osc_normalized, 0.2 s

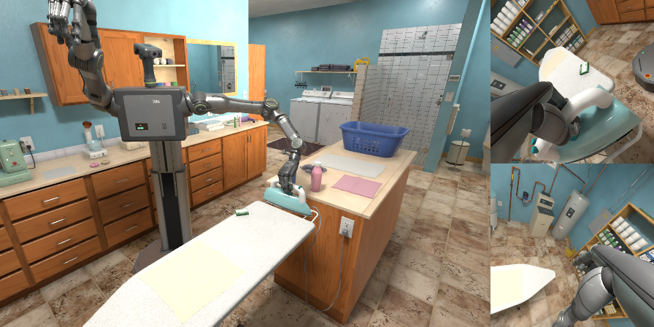R 723 28 1677, 0 0 -100, 100 0 0, 114, tips 18 -13 147, 25 124 148, 5 125 149, -15 125 145, -33 123 122. L 335 741 974, 9 9 -99, -65 76 1, 0, tips 18 -48 146, 26 -60 149, 5 -56 146, -14 -65 143, -32 -71 129. Camera 1574 435 1611, -93 6 -36, 7 100 -1

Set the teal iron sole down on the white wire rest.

[-0.003, -0.003, 0.000, 0.000, 0.000, 0.000, -1.00, 0.000, 0.000, 0.000, 0.000, 0.000, 0.000, 0.000, 0.000, 0.000, 0.000, 0.000, 0.000, 0.000, 0.000, 0.000, -0.018, 0.026, 0.019, 0.002, 0.003, -0.043, 1.00, 0.000, 0.000, 0.000, 0.000, 0.000, 0.000, 0.000, 0.000, 0.000, 0.000, 0.000, 0.000, 0.000, 0.000, 0.000]
